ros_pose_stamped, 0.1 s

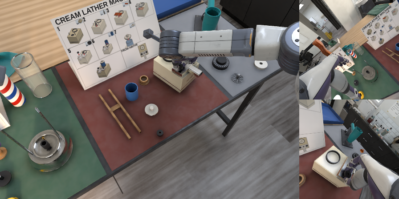R 650 -326 135, 0 0 -100, 32 -95 0, 17, tips 14 30 124, 24 61 125, 7 63 125, -10 43 56, -22 42 51. L 564 234 408, 0 0 -100, -100 0 0, 96, tips 15 12 123, 21 -106 124, 4 -106 125, -13 -107 122, -28 -104 102. Camera 227 82 794, 45 -29 -84, -54 -84 0
right_pose: {position: {x: 0.6499, y: -0.3264, z: 0.1355}, orientation: {x: 0.987, y: 0.164, z: 0.002, w: 0.001}}
right_gripper: {position: 0.0171}
right_thumb: {thumb_x: 0.0142, thumb_y: 0.0301, thumb_z: 0.1238}
right_index: {index_x: 0.0241, index_y: 0.0614, index_z: 0.1249}
right_middle: {middle_x: 0.0071, middle_y: 0.0631, middle_z: 0.1248}
right_ring: {ring_x: -0.0100, ring_y: 0.0432, ring_z: 0.0560}
right_little: {little_x: -0.0220, little_y: 0.0420, little_z: 0.0509}
left_pose: {position: {x: 0.5643, y: 0.2337, z: 0.4082}, orientation: {x: 0.708, y: -0.707, z: 0.000, w: 0.000}}
left_gripper: {position: 0.0960}
left_thumb: {thumb_x: 0.0150, thumb_y: 0.0120, thumb_z: 0.1231}
left_index: {index_x: 0.0211, index_y: -0.1056, index_z: 0.1242}
left_middle: {middle_x: 0.0040, middle_y: -0.1062, middle_z: 0.1253}
left_ring: {ring_x: -0.0126, ring_y: -0.1069, ring_z: 0.1215}
left_little: {little_x: -0.0282, little_y: -0.1044, little_z: 0.1022}

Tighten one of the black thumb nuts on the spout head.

right_pose: {position: {x: 0.6509, y: -0.3266, z: 0.1355}, orientation: {x: 0.996, y: 0.090, z: 0.002, w: 0.001}}
right_gripper: {position: 0.0023}
right_thumb: {thumb_x: 0.0157, thumb_y: 0.0400, thumb_z: 0.1215}
right_index: {index_x: 0.0230, index_y: 0.0572, index_z: 0.1239}
right_middle: {middle_x: 0.0067, middle_y: 0.0573, middle_z: 0.1224}
right_ring: {ring_x: -0.0101, ring_y: 0.0435, ring_z: 0.0560}
right_little: {little_x: -0.0216, little_y: 0.0421, little_z: 0.0508}
left_pose: {position: {x: 0.5640, y: 0.2333, z: 0.4084}, orientation: {x: 0.707, y: -0.707, z: 0.000, w: 0.000}}
